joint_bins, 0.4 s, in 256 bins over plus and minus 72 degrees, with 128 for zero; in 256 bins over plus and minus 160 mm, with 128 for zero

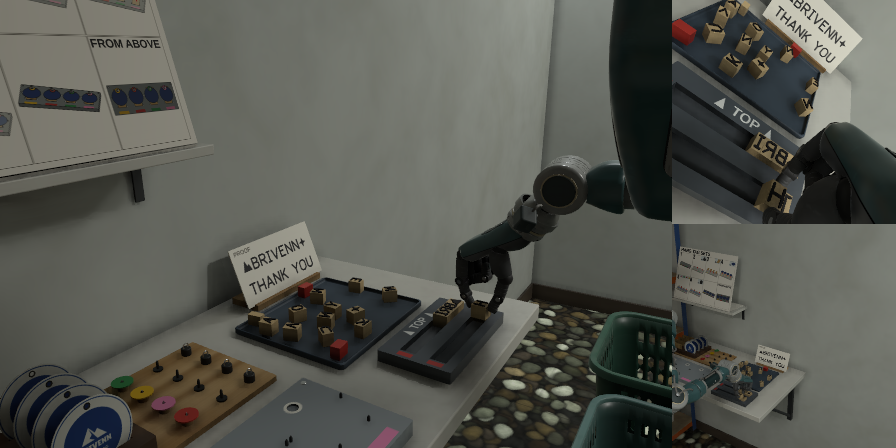R joints -47 32 30 124 40 -51 5, 287 -389 48, -1 -1 -100, 99 -12 -1, 10, tips 15 28 124, 16 63 125, 7 45 62, -10 43 56, -22 41 51. Torso joints 780. Base. Camera 87 390 412, 49 -83 -29, -87 -50 -3

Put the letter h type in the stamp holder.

128 127 128 128 127 128 129 0 128 128 128 128 128 128 128 128 128 128 128 128 128 128 128 128 128 128 128
